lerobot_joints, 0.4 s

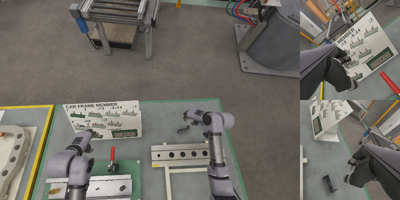R joints 5 6 99 33 -78 -46, 471 -225 198, 0 1 -100, 67 74 0, 18, tips 15 30 125, 22 63 126, 5 64 125, -11 40 66, -27 38 59. L joints -24 4 132 2 -71 3, 341 281 262, 0 0 -100, -100 0 0, 44, tips 15 -17 124, 23 -76 125, 5 -76 125, -11 -40 66, -27 -37 59. Torso joints 713. Base. Head 0 64. Camera 222 0 985, 44 0 -90, 0 -100 0
{"right_j1.pos": 4.6, "right_j2.pos": 6.2, "right_j3.pos": 99.1, "right_j4.pos": 33.3, "right_j5.pos": -77.8, "right_j6.pos": -46.1, "right_grip.pos": 19, "right_thumb_x.pos": 14.7, "right_thumb_y.pos": 30.3, "right_thumb_z.pos": 124.6, "right_index_x.pos": 21.9, "right_index_y.pos": 63.0, "right_index_z.pos": 125.8, "right_middle_x.pos": 5.0, "right_middle_y.pos": 63.5, "right_middle_z.pos": 125.5, "right_ring_x.pos": -11.3, "right_ring_y.pos": 39.9, "right_ring_z.pos": 65.6, "right_little_x.pos": -27.1, "right_little_y.pos": 37.8, "right_little_z.pos": 59.2, "left_j1.pos": -23.5, "left_j2.pos": 4.1, "left_j3.pos": 131.6, "left_j4.pos": 2.4, "left_j5.pos": -70.9, "left_j6.pos": 2.8, "left_grip.pos": 45, "left_thumb_x.pos": 14.7, "left_thumb_y.pos": -17.4, "left_thumb_z.pos": 124.4, "left_index_x.pos": 23.1, "left_index_y.pos": -76.3, "left_index_z.pos": 125.5, "left_middle_x.pos": 5.0, "left_middle_y.pos": -75.9, "left_middle_z.pos": 125.0, "left_ring_x.pos": -11.3, "left_ring_y.pos": -40.2, "left_ring_z.pos": 65.8, "left_little_x.pos": -27.0, "left_little_y.pos": -37.4, "left_little_z.pos": 59.4, "t1.pos": 712.9, "forward.pos": 0.0, "left.pos": 0.0, "turn_left.pos": 0.0, "pan.pos": -0.1, "tilt.pos": 63.9}

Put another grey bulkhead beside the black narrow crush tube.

{"right_j1.pos": 1.4, "right_j2.pos": 2.3, "right_j3.pos": 94.2, "right_j4.pos": 23.6, "right_j5.pos": -64.8, "right_j6.pos": -36.5, "right_grip.pos": 19, "right_thumb_x.pos": 14.8, "right_thumb_y.pos": 30.2, "right_thumb_z.pos": 124.6, "right_index_x.pos": 21.7, "right_index_y.pos": 63.2, "right_index_z.pos": 125.8, "right_middle_x.pos": 5.0, "right_middle_y.pos": 63.7, "right_middle_z.pos": 125.5, "right_ring_x.pos": -11.5, "right_ring_y.pos": 39.9, "right_ring_z.pos": 65.7, "right_little_x.pos": -27.1, "right_little_y.pos": 37.8, "right_little_z.pos": 59.3, "left_j1.pos": -23.5, "left_j2.pos": 4.0, "left_j3.pos": 131.6, "left_j4.pos": 2.4, "left_j5.pos": -70.9, "left_j6.pos": 2.8, "left_grip.pos": 46, "left_thumb_x.pos": 14.8, "left_thumb_y.pos": -17.1, "left_thumb_z.pos": 124.7, "left_index_x.pos": 23.1, "left_index_y.pos": -76.3, "left_index_z.pos": 125.5, "left_middle_x.pos": 5.0, "left_middle_y.pos": -75.7, "left_middle_z.pos": 124.9, "left_ring_x.pos": -11.4, "left_ring_y.pos": -40.2, "left_ring_z.pos": 65.9, "left_little_x.pos": -27.3, "left_little_y.pos": -37.6, "left_little_z.pos": 59.2, "t1.pos": 712.9, "forward.pos": 0.0, "left.pos": 0.0, "turn_left.pos": 0.0, "pan.pos": 0.1, "tilt.pos": 64.0}
